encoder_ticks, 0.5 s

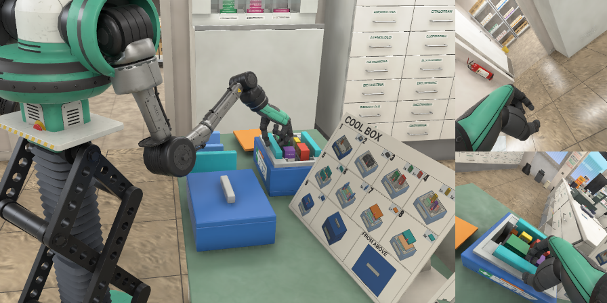R joints 5 13 2 110 -12 -87 46, 465 -342 123, 3 3 -100, 68 -74 0, 22, tips 14 27 125, 24 64 126, 6 64 125, -10 42 56, -22 42 51. L joints -2 24 34 111 11 -85 20, 381 545 172, 0 0 -100, -70 -71 0, 11, tips 16 -28 124, 15 -66 126, 6 -43 74, -10 -40 66, -21 -40 60. Torso joints 367. Base. Camera -587 -923 630, 74 53 -41, 59 -81 1
2108,2197,2073,3303,1911,1057,2571,22,14,27,125,24,64,126,6,64,125,-10,42,56,-22,42,51,2029,2316,2438,3309,2176,1080,2271,11,16,-28,124,15,-66,126,6,-43,74,-10,-40,66,-21,-40,60,367,0,0,2048

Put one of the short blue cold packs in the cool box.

2100,2225,2042,3388,2024,1044,2423,31,15,24,125,24,70,125,6,70,125,-10,41,63,-21,39,58,2029,2316,2438,3309,2176,1080,2271,11,16,-28,124,15,-66,126,6,-43,74,-10,-40,65,-21,-40,60,367,0,0,2048
